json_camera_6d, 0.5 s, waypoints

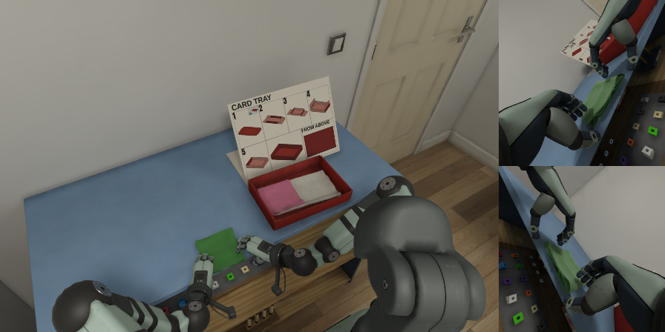R -9 268 988, -39 44 81, -74 -68 1, 38, tips 13 14 104, 18 65 105, 3 65 105, -11 65 102. L -115 305 952, -1 30 96, 1 96 -30, 39, tips 13 -14 104, 18 -65 105, 3 -65 105, -10 -65 102. Base. Camera 911, 0 -71 -71
{"right": {"position": [-0.009, 0.268, 0.988], "rotation": [-0.550, 0.589, -0.592, -0.737, -0.676, 0.013], "gripper": 0.038, "thumb": [0.013, 0.014, 0.104], "index": [0.018, 0.065, 0.105], "middle": [0.003, 0.065, 0.105], "ring": [-0.011, 0.065, 0.102]}, "left": {"position": [-0.115, 0.305, 0.952], "rotation": [1.000, -0.010, 0.012, 0.013, 0.955, -0.296], "gripper": 0.039, "thumb": [0.013, -0.014, 0.104], "index": [0.018, -0.065, 0.105], "middle": [0.003, -0.065, 0.105], "ring": [-0.010, -0.065, 0.102]}, "base": [0.000, 0.000, 0.000]}

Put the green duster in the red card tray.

{"right": {"position": [-0.011, 0.269, 0.991], "rotation": [-0.550, 0.589, -0.592, -0.737, -0.676, 0.012], "gripper": 0.038, "thumb": [0.013, 0.014, 0.104], "index": [0.018, 0.065, 0.105], "middle": [0.003, 0.065, 0.105], "ring": [-0.011, 0.065, 0.102]}, "left": {"position": [-0.115, 0.307, 0.954], "rotation": [1.000, -0.010, 0.012, 0.013, 0.955, -0.296], "gripper": 0.039, "thumb": [0.013, -0.014, 0.104], "index": [0.018, -0.065, 0.105], "middle": [0.003, -0.065, 0.105], "ring": [-0.010, -0.066, 0.102]}, "base": [0.000, 0.000, 0.000]}
